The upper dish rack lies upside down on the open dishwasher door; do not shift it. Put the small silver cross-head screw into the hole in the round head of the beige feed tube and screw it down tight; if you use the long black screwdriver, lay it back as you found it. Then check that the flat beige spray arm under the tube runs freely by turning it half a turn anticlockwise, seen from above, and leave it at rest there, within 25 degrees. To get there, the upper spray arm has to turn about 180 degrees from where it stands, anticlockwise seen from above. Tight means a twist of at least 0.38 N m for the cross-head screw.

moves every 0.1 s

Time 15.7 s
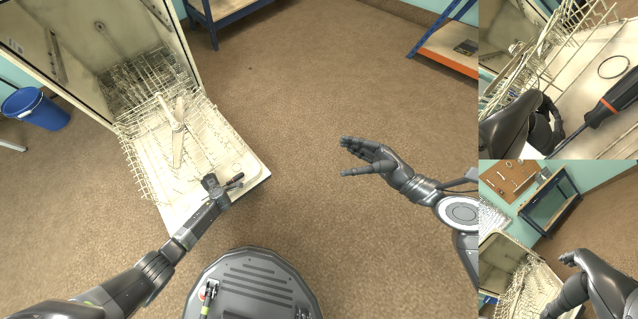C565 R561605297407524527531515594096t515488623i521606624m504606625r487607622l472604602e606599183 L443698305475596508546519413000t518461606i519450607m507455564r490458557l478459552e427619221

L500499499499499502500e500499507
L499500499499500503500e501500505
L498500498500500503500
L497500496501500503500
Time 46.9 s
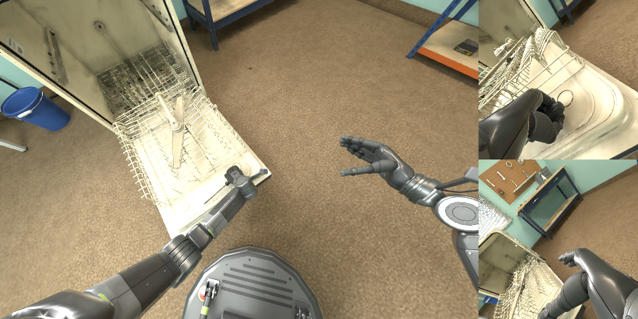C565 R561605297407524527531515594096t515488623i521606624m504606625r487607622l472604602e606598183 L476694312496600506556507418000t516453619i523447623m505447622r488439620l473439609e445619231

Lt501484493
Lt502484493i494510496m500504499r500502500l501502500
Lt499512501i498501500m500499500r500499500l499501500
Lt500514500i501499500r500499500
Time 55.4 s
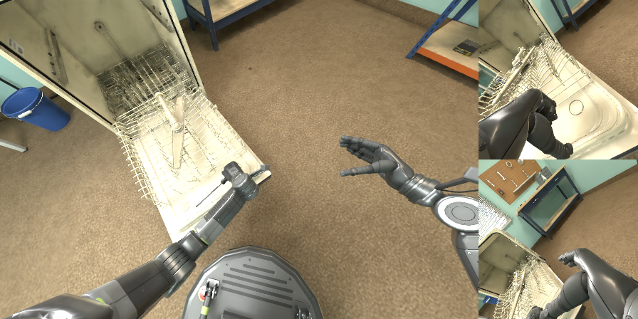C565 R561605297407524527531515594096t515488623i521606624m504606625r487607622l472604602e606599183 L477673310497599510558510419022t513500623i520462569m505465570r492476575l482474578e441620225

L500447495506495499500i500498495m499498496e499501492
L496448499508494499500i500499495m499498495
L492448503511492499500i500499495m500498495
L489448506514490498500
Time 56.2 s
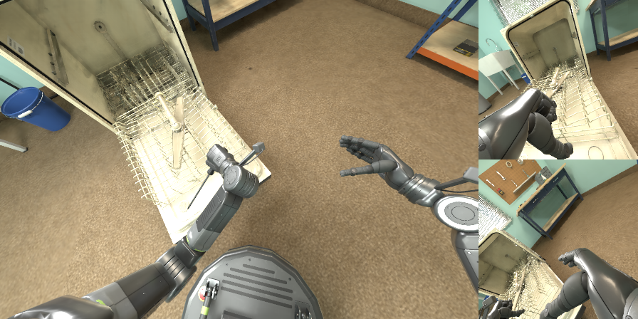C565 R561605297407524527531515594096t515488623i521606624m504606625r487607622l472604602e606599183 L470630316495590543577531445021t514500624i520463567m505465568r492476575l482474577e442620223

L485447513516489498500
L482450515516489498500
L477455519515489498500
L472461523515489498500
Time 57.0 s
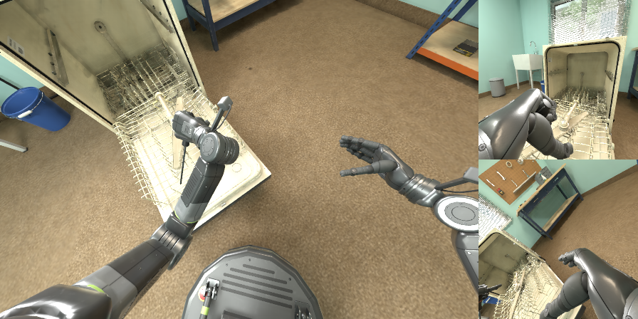C565 R561605297407524527531515594096t515488623i521606624m504606625r487607622l472604602e606599183 L447599336482566573591540486021t513500623i520463567m505465568r492476575l482474577e438617240

L463475530515489498500e483489528
L465474530515490498500e487488527
L465474531514490498500e490486527
L464474531514490497500e494485527
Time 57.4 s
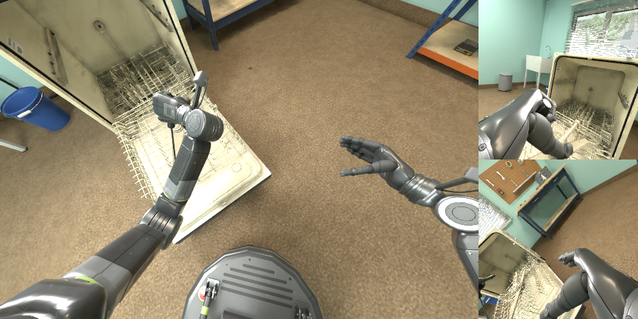C565 R561605297407524527531515594096t515488623i521606624m504606625r487607622l472604602e606599182 L432588349472550582592538508021t514500623i520463567m505465568r492476575l482474577e432612251

L464474532514489497500e497484527
L463477532514490498500
L462482534514490498500
L461489534514490498500
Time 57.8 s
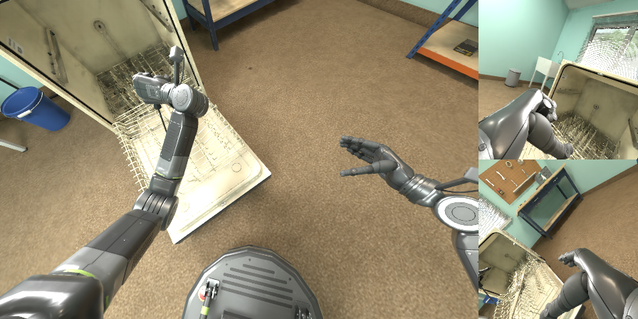C565 R561605297407524527531515594096t515488623i521606624m504606625r487607622l472604602e606598182 L416579364461534586591531529022t513500623i520463567m505465568r492476575l482474577e431605262

L460497534514490498500
L459504533513491498500
L461509532513491497500e498474527
L466511529512492498500
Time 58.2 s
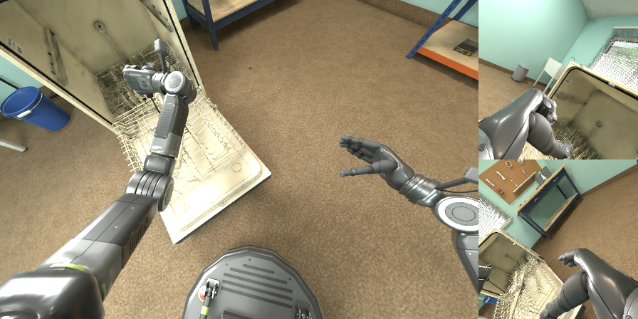C565 R561605297407524527531515594096t515488623i521606624m504606625r487607622l472604602e606598182 L400581377450519585586521546021t513500623i519463567m505465568r492476575l482474577e430596272

L478512519507495499500
L490514508
L498509501
hold
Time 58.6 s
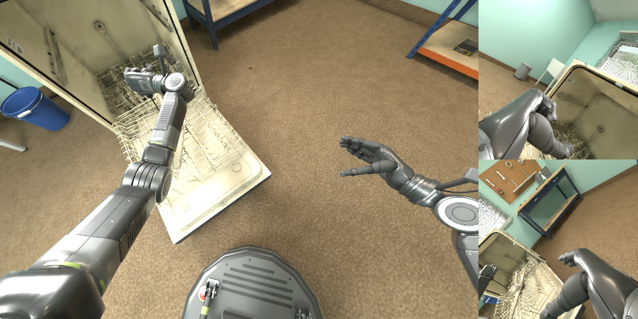C565 R561605297407524527531515594096t515488623i521606624m504606625r487607622l472604602e606598182 L395585381448515584585519549021t514500624i519463567m505465568r492476575l482474577e431591276

hold
hold
hold
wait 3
L505499500502509499500
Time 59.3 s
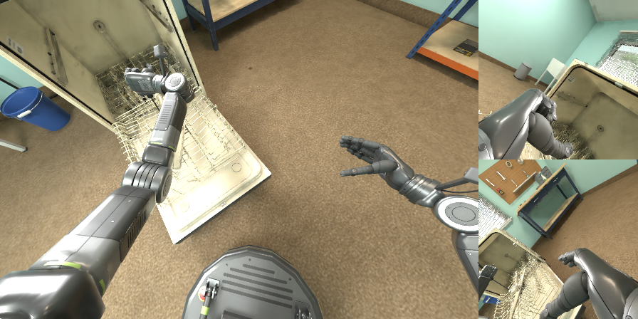C565 R561605297407524527531515594096t515488623i521606624m504606625r487607622l472604602e606598182 L396585381449516585586519548021t514500624i519463567m505465568r492476575l482474577e431591276

L510499502503519498500
L511500502503524498500
L510498502504524498500
L510499501504524497500e472511477
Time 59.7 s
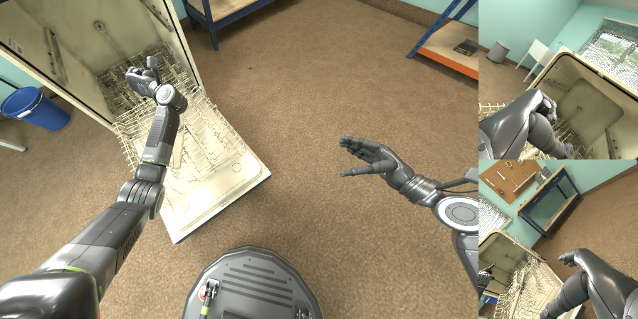C565 R561605297407524527531515594096t515488623i521606624m504606625r487607622l472604602e606598182 L401585383479512597597514519021t513500623i519463567m505465568r492476575l482474577e423599267

L509499501504524497500
L508500501503525497500
L507501501502525497500
L506500500502524497500
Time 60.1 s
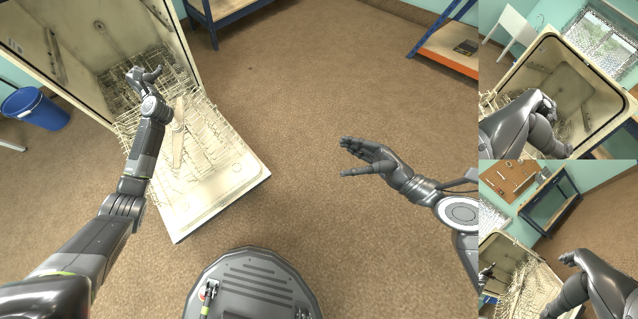C565 R561605297407524527531515594096t515488623i521606624m504606625r487607622l472604602e606598182 L407586384514508599598510485022t513500623i519463567m505465568r492476575l482474577e411601259

L507500499501524498500
L508501497500524499500
L509502496500524500500
L508502495500525500500
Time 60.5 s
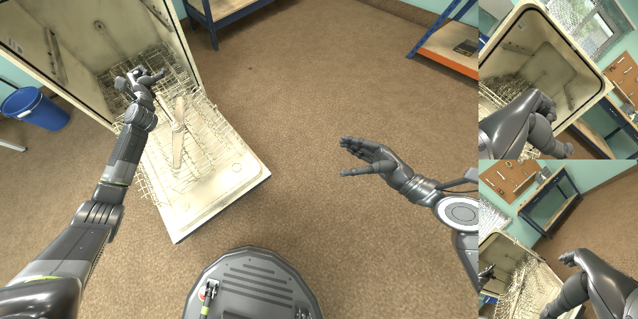C565 R561605297407524527531515594096t515488623i521606624m504606625r487607622l472604602e606599182 L412587383546506589588509454021t514500624i519463567m505465568r492476575l482474577e399597253

L507502495500523500500e468476496
L503500496499515500500
hold
hold
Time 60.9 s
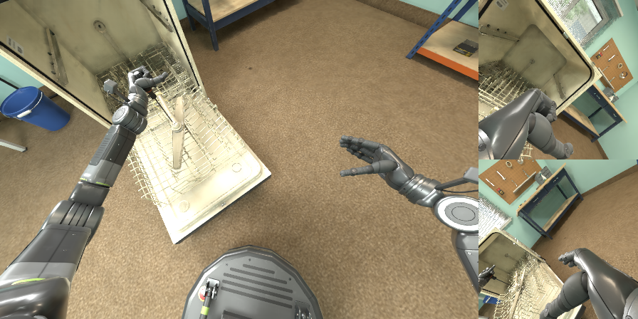C565 R561605297407524527531515594096t515488623i521606624m504606625r487607622l472604602e606599182 L414587381561507579579508439021t513500623i519463567m505465568r492476575l482474577e390590252

L499499499
hold
L500499499
L502501500501500500500
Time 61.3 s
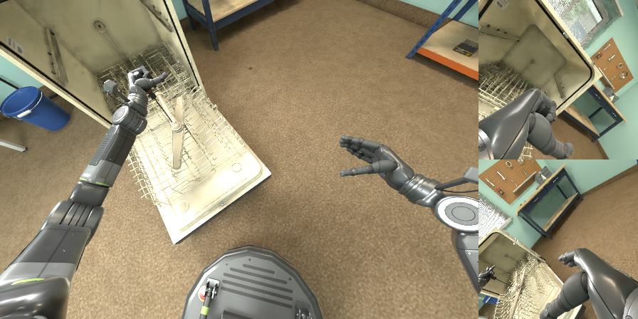C565 R561605297407524527531515594096t515488623i521606624m504606625r487607622l472604602e606599182 L414588381561507579579508439022t513500623i519463567m505465568r492476575l482474577e389590251

L502503500
L501504500e504503501
L500501499e501500501
L500500499e502500501
